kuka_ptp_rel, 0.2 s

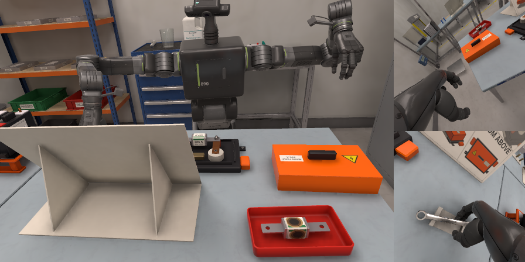R joints 132 79 -119 108 -96 80 -141, 438 -421 26, -35 3 -94, 91 -20 -35, 23, tips 15 30 124, 24 66 125, 6 71 125, -10 41 60, -22 40 55. L joints 128 100 -74 121 95 -96 22, 335 442 193, 0 0 -100, -100 0 0, 58, tips 15 -10 124, 24 -83 125, 7 -83 125, -10 -41 66, -21 -39 59. Torso joints 182. Base. Camera 1243 -34 467, -89 -5 -46, -1 100 -8

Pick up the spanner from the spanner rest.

R: PTP_REL {A1 0.30, A2 5.31, A3 1.20, A4 5.01, A5 -4.46, A6 -4.86, A7 -1.73}
R: GRIP(31.1)
R: SET_thumb({thumb_x 0.0, thumb_y -1.4, thumb_z 0.4})
R: SET_index({index_x 0.0, index_y 1.3, index_z 0.0})
R: SET_middle({middle_x 0.5, middle_y -0.7, middle_z 0.2})
R: SET_ring({ring_x 0.0, ring_y -0.4, ring_z 2.5})
R: SET_little({little_x -0.2, little_y -0.1, little_z 1.1})
L: GRIP(58.9)
